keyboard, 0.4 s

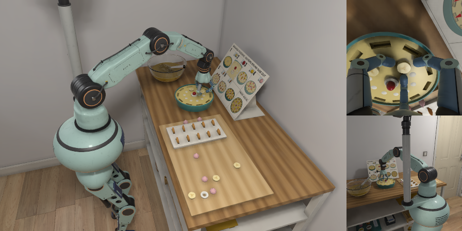R 175 877 1288, 1 100 0, 53 0 -85, 41, tips 0 -29 132, 25 14 132, -25 14 132. Base. Camera 921, 0 63 77, 100 0 0

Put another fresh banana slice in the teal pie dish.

> d1 r26 s7
